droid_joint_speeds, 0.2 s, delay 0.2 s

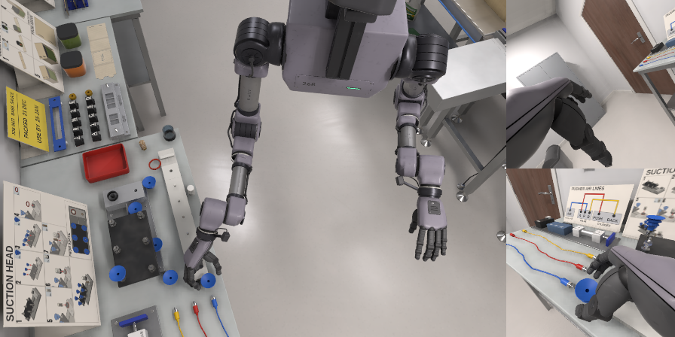R joints 0 3 91 -11 -43 68, 542 -304 46, 44 37 -82, 65 -76 0, 60, tips 15 9 124, 24 84 125, 5 84 125, -11 40 66, -27 37 60. L joints -30 12 134 -2 -37 14, 399 300 182, 50 0 -87, -87 0 -50, 96, tips 15 12 123, 26 -105 124, 5 -106 125, -16 -106 122, -40 -102 103. Torso joints 578. Base. Camera 858 -135 1306, -50 -5 -87, -12 99 1

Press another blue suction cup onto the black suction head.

[0.00, -0.01, -0.01, -0.01, 0.01, 0.00, 0.37, 0.000, 0.000, 0.000, 0.000, 0.000, 0.000, 0.000, 0.000, 0.000, 0.000, 0.000, 0.000, 0.000, 0.000, 0.000, 0.00, 0.00, 0.00, 0.00, 0.00, 0.00, 0.00, 0.000, 0.000, 0.000, 0.000, 0.000, 0.000, 0.000, 0.000, 0.000, 0.000, 0.000, 0.000, 0.000, 0.000, 0.000, 0.000, 0.000, 0.000, 0.00]
